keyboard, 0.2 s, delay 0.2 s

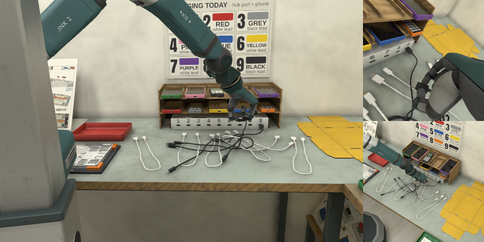R 184 290 938, -13 98 16, 97 9 24, 4, tips 18 33 106, 18 60 108, 7 45 63. Base. Camera 1178, -1 29 96, 100 3 0

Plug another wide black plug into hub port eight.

> d10 f6 w12 i5 e5 l1 x4 thumb 0 2 -1 index 0 -1 -2
